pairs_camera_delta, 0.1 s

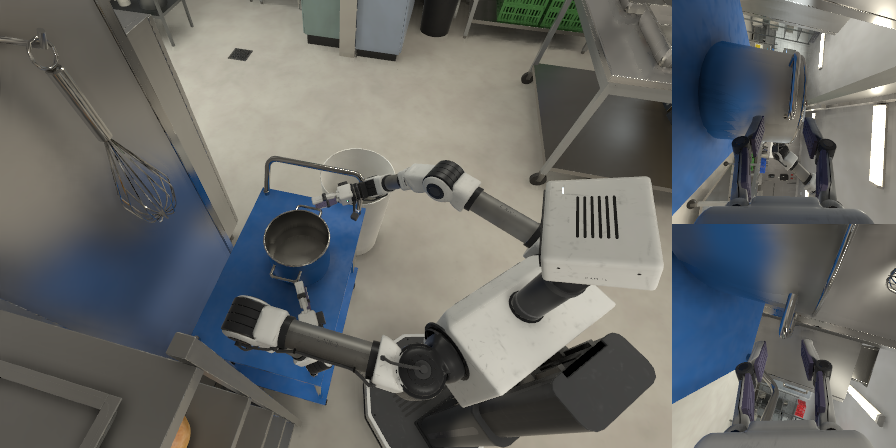R -68 -77 1240, -96 27 9, -17 -29 -94, 44. L -111 206 1072, -28 -85 45, -9 -45 -89, 50. Camera 1937, 0 -55 -83

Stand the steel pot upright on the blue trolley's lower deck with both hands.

R: position x=-19 y=+10 z=-2 rotation rx=+1.5 ry=-3.8 rz=-3.4 | L: position x=-28 y=-20 z=+5 rotation rx=+5.1 ry=+0.0 rz=+2.4
